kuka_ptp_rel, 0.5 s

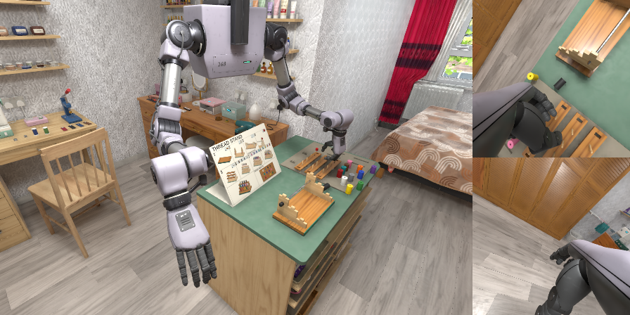R joints 21 22 82 22 -67 -3, 592 -424 1008, 0 0 -100, 100 0 0, 96, tips 15 -12 123, 26 105 124, 5 106 125, -16 106 122, -40 102 103. L joints -9 28 101 23 -96 4, 284 436 907, -66 8 -75, -75 -4 66, 27, tips 15 -26 124, 22 -68 125, 5 -68 125, -11 -40 66, -27 -37 59. Torso joints 783. Base. Camera 968 -565 1510, -73 47 -49, 54 84 2

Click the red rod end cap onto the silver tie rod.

R: PTP_REL {A1 -0.10, A2 -0.13, A3 0.09, A4 -0.08, A5 0.00, A6 0.07}
L: PTP_REL {A1 -0.08, A2 0.25, A3 0.02, A4 0.17, A5 0.05, A6 0.06}
L: GRIP(26.8)
SET_base({forward -3.5, left 37.6, turn_left 9.32})
